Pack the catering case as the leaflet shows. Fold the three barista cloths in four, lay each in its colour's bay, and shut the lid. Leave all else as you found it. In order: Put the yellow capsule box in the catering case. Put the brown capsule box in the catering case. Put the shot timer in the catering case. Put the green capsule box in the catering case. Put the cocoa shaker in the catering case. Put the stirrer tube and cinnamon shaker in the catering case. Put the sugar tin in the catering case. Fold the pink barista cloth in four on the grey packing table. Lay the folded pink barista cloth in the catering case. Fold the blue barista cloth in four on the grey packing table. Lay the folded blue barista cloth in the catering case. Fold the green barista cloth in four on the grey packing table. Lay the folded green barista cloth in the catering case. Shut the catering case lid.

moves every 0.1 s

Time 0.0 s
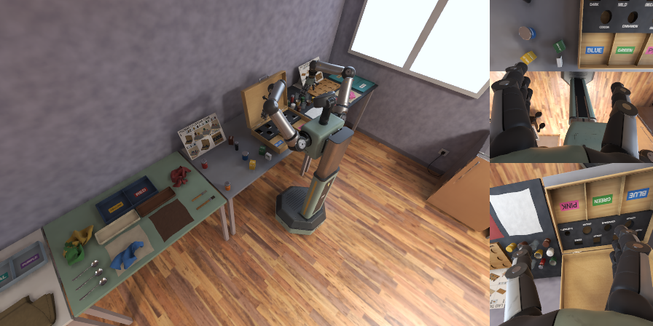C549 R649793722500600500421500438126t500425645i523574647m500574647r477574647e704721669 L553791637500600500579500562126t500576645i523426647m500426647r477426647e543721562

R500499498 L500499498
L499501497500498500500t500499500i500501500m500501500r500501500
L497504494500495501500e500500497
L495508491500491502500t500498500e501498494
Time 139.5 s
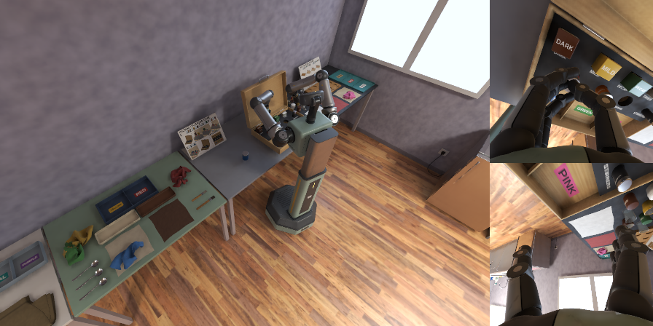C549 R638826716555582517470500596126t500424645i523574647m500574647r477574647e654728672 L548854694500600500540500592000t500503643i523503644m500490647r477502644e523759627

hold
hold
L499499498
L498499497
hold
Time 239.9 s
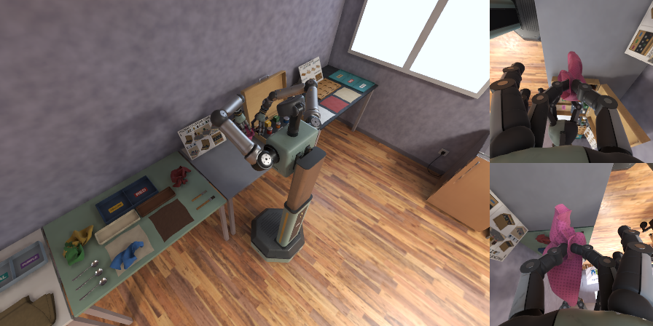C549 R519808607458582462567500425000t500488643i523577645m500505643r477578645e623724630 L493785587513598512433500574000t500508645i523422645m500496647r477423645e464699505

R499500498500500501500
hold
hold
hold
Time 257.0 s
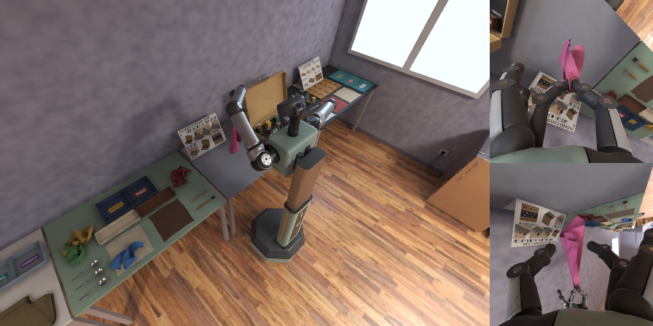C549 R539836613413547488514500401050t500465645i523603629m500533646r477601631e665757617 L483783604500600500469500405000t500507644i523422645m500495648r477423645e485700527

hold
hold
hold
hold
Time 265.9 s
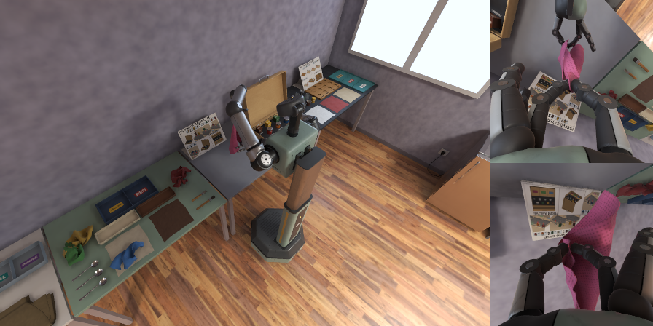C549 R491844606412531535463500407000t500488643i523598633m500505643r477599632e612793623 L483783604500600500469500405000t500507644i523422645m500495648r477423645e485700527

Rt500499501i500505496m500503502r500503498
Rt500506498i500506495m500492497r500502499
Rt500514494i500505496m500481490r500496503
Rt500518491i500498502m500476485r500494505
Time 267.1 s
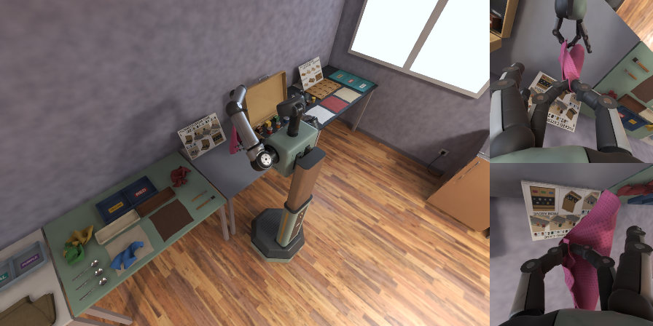C549 R491844606412531535463500407000t500488644i523587641m500505644r477588640e612793623 L483783604500600500469500405000t500507644i523422645m500495648r477423645e485700527

R504495500500495497500i500498501r500499501 L498504494500496498500
R505492501500492494500i500499501e511474512 L496507493501493496500
R507490501499491493500e514468514 L494510492501491495500
R508490502499490492500i500499501r500501500 L493511491501490495500
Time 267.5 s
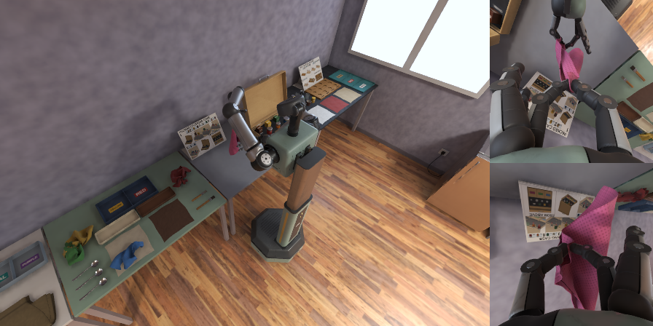C549 R493841607411538527472501404000t500488644i523587641m500505644r477587641e617783627 L481786602505600501479502402000t500507644i523422645m500495648r477423645e479702525

R508491501499489492500i500500499 L493510492502490495500
R508489501498489492500i500501499 L493510491502490494500
R508489501498489492500r500499500 L493511490501490494500
R508489503499489492500r500497502 L493511490501490495500
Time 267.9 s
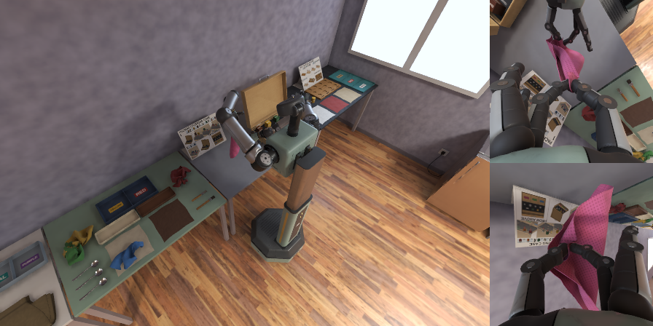C549 R497838608413548512488502401000t500488643i523584643m500505644r477588640e624771631 L478791599513599504494505400000t500507645i523422645m500495648r477423645e469707520

R508489503499489492500r500496502 L492511492501490495500
R507489503499489492500r500496502 L492511491501490495500
R506489503499489492500r500498501 L493511491501490495500
R506489504499490492500r500497501 L493511490501490494500
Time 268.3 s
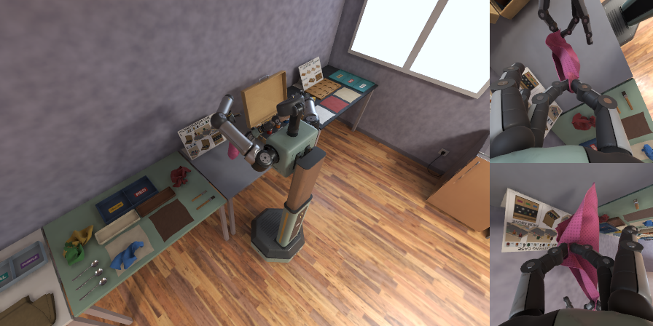C549 R500834610419558497504501400000t500488643i523584643m500505644r477583643e627762632 L475797596519598508509506401000t500507645i523422645m500495648r477423645e461713515

R505489505500490493500r500497501 L492512490501490494500
R503490505501489493500 L493512491502490495500
R502490505502489493500r500496501 L494512491502490495500
R502489505503489493500r500497501 L494511491501490495500
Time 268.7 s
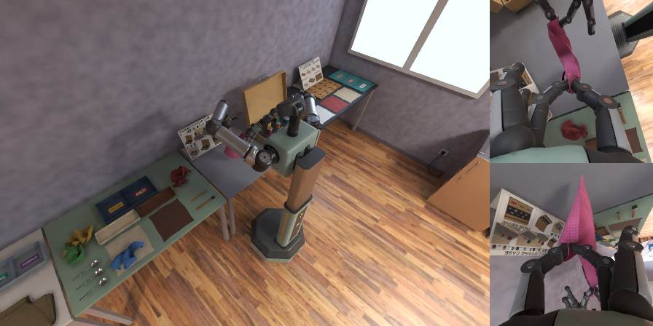C549 R502830612427566486520501402000t500488643i523584643m500505644r477580644e626755633 L472802593526596513525507403000t500507645i523422645m500495648r477423645e454719508

R502489505503489493500 L493511491501490495500
R502490506503489494500e486482502 L494511491501490494500e493509493
R502490506503489494500e485483502 L493511490501490494500e489512485
R502490505503489493500 L493510490502490495500
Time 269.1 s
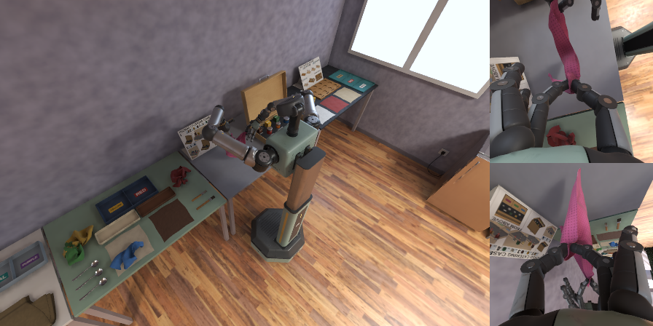C549 R503826615436574477536503407000t500488643i523584643m500505644r477578645e621747634 L469807590531593519540505408000t500507645i523422645m500495648r477423645e449724501

R502491504503489493500 L492511490502490495500
R502491504503489493500 L493511491501490495500
R503491506503489494500 L493512491501490495500
R503490506502489494500 L495511492501490495500
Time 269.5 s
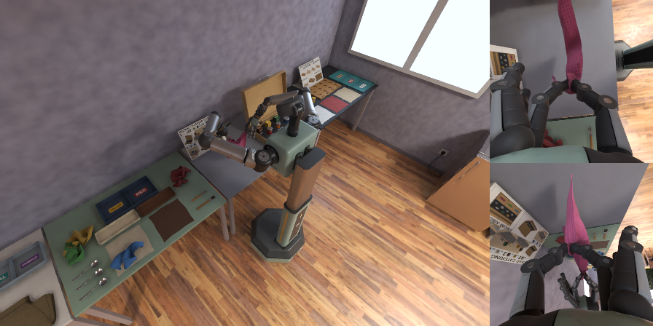C549 R504822618448580471552503415000t500488643i523584643m500505644r477578645e615741634 L466812587535590526553503416000t500507645i523422645m500495648r477423645e444731493

R502490505502489493500 L495511492501490495500
R501491504503490494500 L495510492501491495500
R501493503503492495500 L495507492501492496500
R502495502502494496500 L497504494501495497500
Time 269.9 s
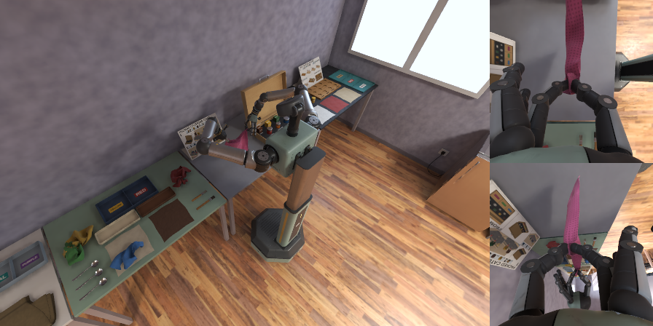C549 R505819620460586467564501423000t500488643i523584643m500505644r477578645e608736633 L464817584537587532565500424000t500507645i523422645m500495648r477423645e441737486

R502496501501496498500 L499503496501497498500
hold
R502499500
hold
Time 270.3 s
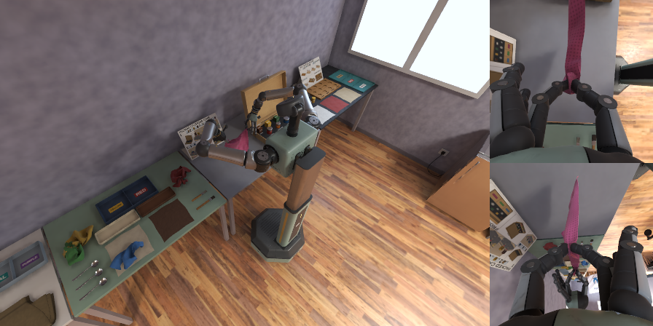C549 R505818621462587467567500425000t500488643i523584643m500505644r477578645e606734633 L463818583538586533567500425000t500507645i523422645m500495648r477423645e440739484

hold
hold
hold
hold
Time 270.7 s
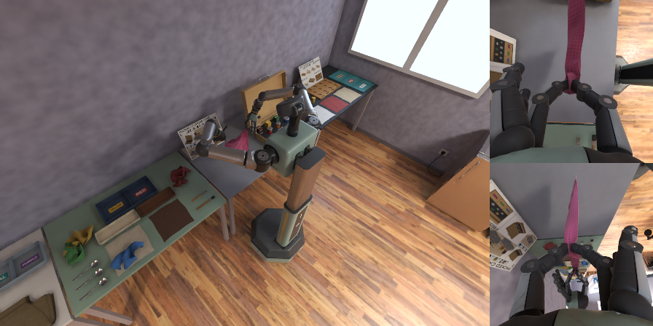C549 R505818621462587467567500425000t500488643i523584643m500505644r477578645e606734633 L463818583538586533566500425000t500507645i523422645m500495648r477423645e440739484

R502500499
hold
hold
hold
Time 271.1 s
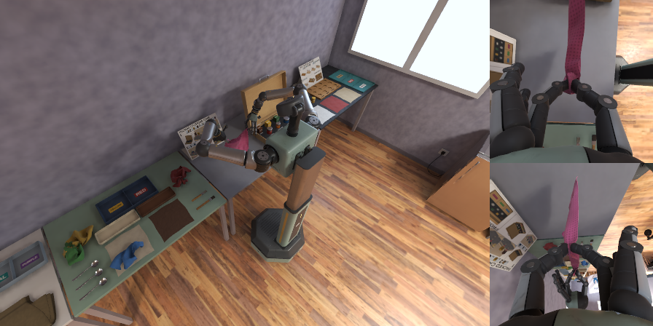C549 R506818621462587467567500425000t500488643i523584643m500505644r477578645e606734633 L463818583538586533566500425000t500507645i523422645m500495648r477423645e440739484

hold
hold
hold
hold
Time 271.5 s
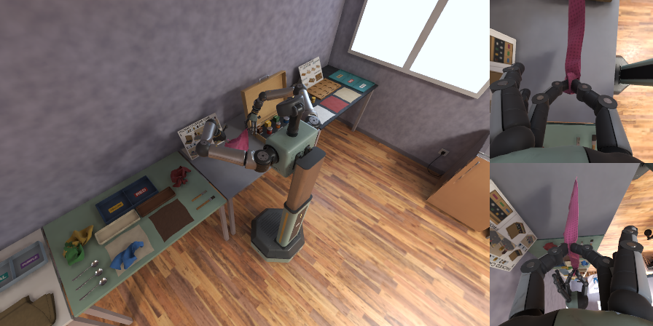C549 R506818621462587467567500425000t500488643i523584643m500505644r477578645e606734633 L463818583538586533566500425000t500507645i523422645m500495648r477423645e440739484

L501500499
R502504500 L500504498
R504510500 L500509496
R506516501 L499515494
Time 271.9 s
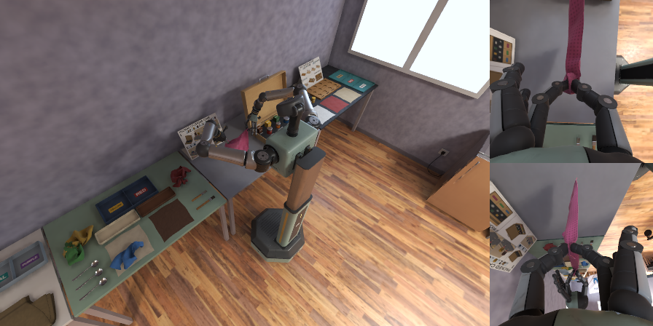C549 R506821621463587467567500425000t500488643i523584643m500505644r477578645e606736633 L463820582538586533566500425000t500507645i523422645m500495648r477423645e440740484

R508520501 L499518492
R509520498 L500519492500499500500
R509518494 L503518492e499507499
R509517492 L507518490
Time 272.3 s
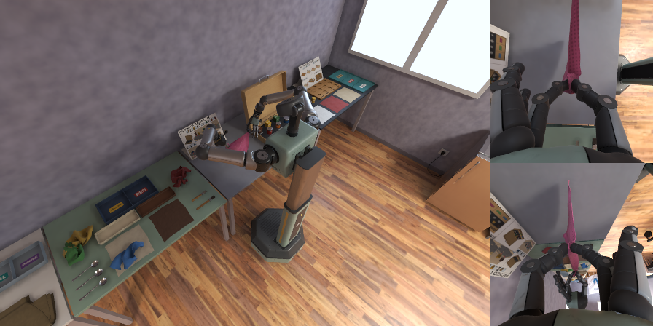C549 R509829620463587467567500425000t500488643i523584643m500505644r477578645e608740634 L463828579538586533567499426000t500507645i523422645m500495648r477423645e439744482

R509516491 L510517489
R511516489 L511517488
R511515488500500500500 L510515488
R512515486 L511514486
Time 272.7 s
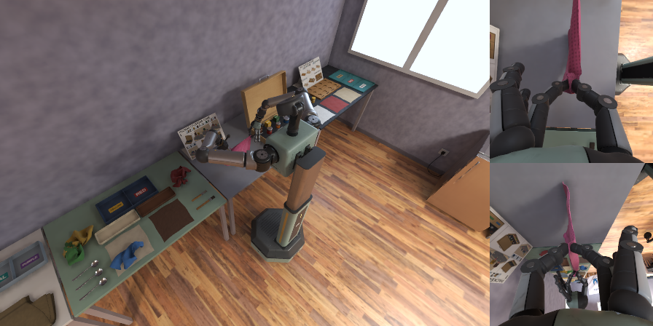C549 R513837616463587467567500425000t500488643i523584643m500505644r477578645e611743634 L467836575538586533567500426000t500507645i523422645m500495648r477423645e439747479

R513515486 L512514486
R513514486 L511515485
R513515485 L510514484
R513515485e503505500 L511514483e498505493
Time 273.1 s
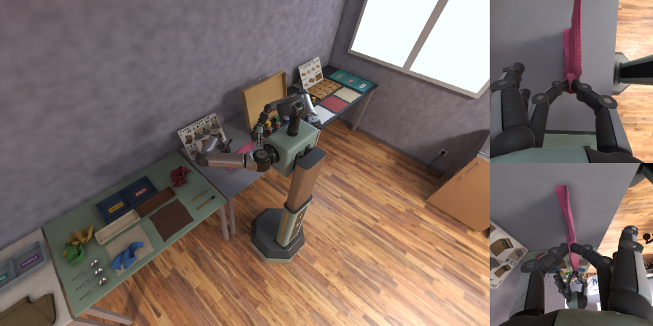C549 R519844610463587467567500425000t500488643i523584643m500505644r477578645e614747634 L472843569538586533567500426000t500507645i523422645m500495648r477423645e439751474

R512513486 L512513484
R512513485 L512514485
R513513485 L512514486
R514514485 L512514486
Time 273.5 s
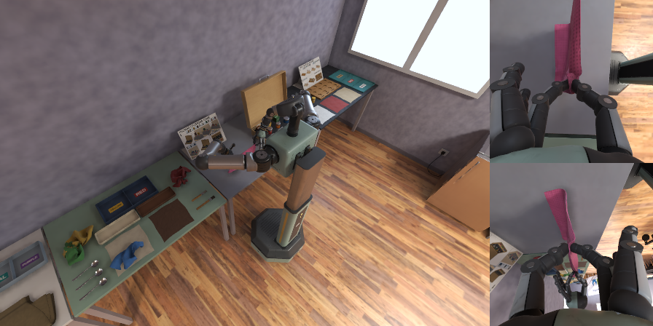C549 R524850604463587467567500425000t500488643i523584643m500505644r477578645e617750634 L477849563538586534567500426000t500507645i523422645m500495648r477423645e438754471

R513514486 L513514486
R513513487 L512514485
R513512487 L512515484
R512513487 L513514486
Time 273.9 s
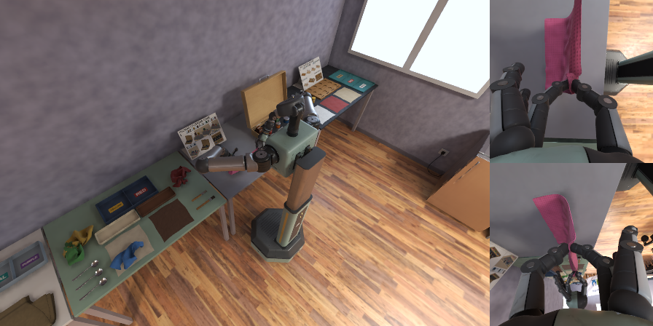C549 R529856598463587467567500425000t500488643i523584643m500505644r477578645e620753634 L482856557538586533567500426000t500507645i523422645m500495648r477423645e439758467

R512515487 L513514487
R513514487 L512514487e501506499
R513513486 L512514487
R513513485 L512513486
